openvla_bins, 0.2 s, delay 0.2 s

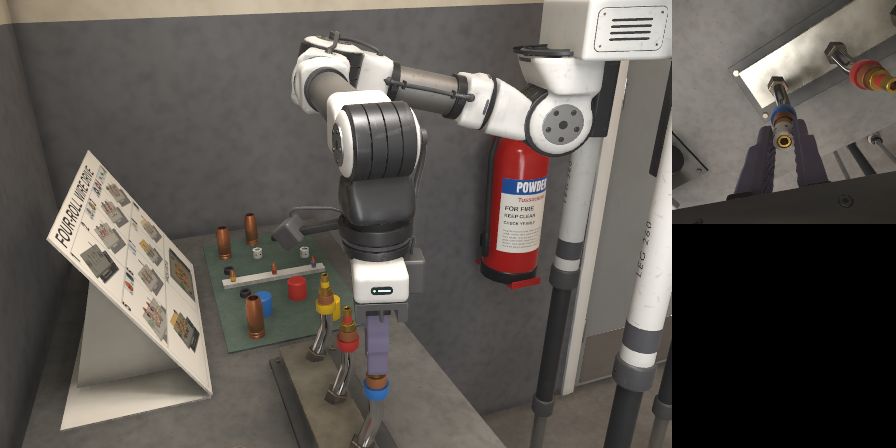R 41 134 554, 3 92 38, -2 -38 92, 17. Base. Camera 494, -3 -92 -38

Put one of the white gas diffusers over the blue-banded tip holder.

128 128 128 128 128 128 68 128 128 128
